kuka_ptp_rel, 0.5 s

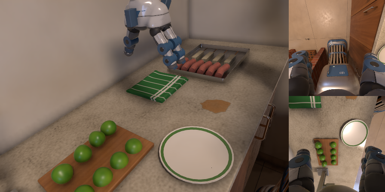R joints 33 9 -3 93 -17 66 -118, 353 -492 1163, 0 0 -100, 5 100 0, 115, tips 0 -72 116, 15 70 117, -15 70 117. L joints -45 43 -29 88 1 61 112, 484 -10 1119, 0 0 -100, 0 -100 0, 115, tips 0 72 116, 15 -71 117, -15 -71 117. Torso joints 255. Camera 681 -220 1318, -62 -58 -53, -62 77 -13

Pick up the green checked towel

R: PTP_REL {A1 5.86, A2 -0.97, A3 -5.68, A4 4.72, A5 2.99, A6 -6.69, A7 7.60}
R: GRIP(112.4)
R: SET_thumb({thumb_x 0.0, thumb_y 1.0, thumb_z 0.5})
R: SET_index({index_x 0.0, index_y -2.9, index_z 0.1})
R: SET_middle({middle_x 0.0, middle_y -2.9, middle_z 0.1})
L: PTP_REL {A1 -0.03, A2 -0.07, A3 -0.01, A4 0.03, A5 -0.01, A6 0.05, A7 0.01}
